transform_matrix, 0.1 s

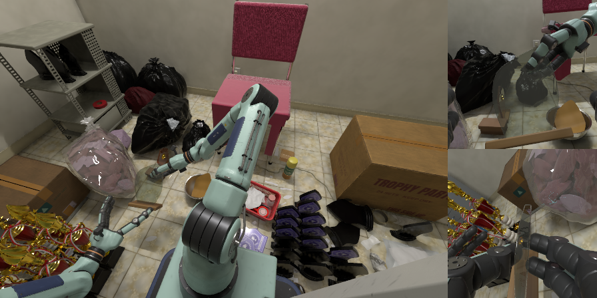R 442 -484 352, 79 47 -39, 0 -65 -76, 4, tips 0 -11 176, 15 15 177, -15 15 177. L 468 -308 353, 2 -99 -11, -100 -2 -2, 152, tips 0 93 177, 15 -90 178, -15 -91 178. Camera -10 -77 1094, 17 -65 -74, -97 -26 0
right matrix: 0.607 0.005 0.794 0.442 -0.604 -0.647 0.465 -0.484 0.516 -0.762 -0.390 0.352; gripper: 0.004; thumb: 0.000 -0.011 0.176; index: 0.015 0.015 0.177; middle: -0.015 0.015 0.177
left matrix: -0.017 -1.000 0.022 0.468 -0.112 -0.020 -0.994 -0.308 0.994 -0.019 -0.111 0.353; gripper: 0.152; thumb: 0.000 0.093 0.177; index: 0.015 -0.090 0.178; middle: -0.015 -0.091 0.178

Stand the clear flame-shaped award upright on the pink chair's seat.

right matrix: 0.588 -0.035 0.808 0.443 -0.623 -0.656 0.425 -0.494 0.515 -0.754 -0.408 0.361; gripper: 0.000; thumb: 0.000 0.015 0.162; index: 0.015 -0.005 0.169; middle: -0.015 -0.007 0.168
left matrix: -0.017 -1.000 0.022 0.468 -0.111 -0.020 -0.994 -0.309 0.994 -0.019 -0.111 0.353; thumb: 0.000 0.092 0.177
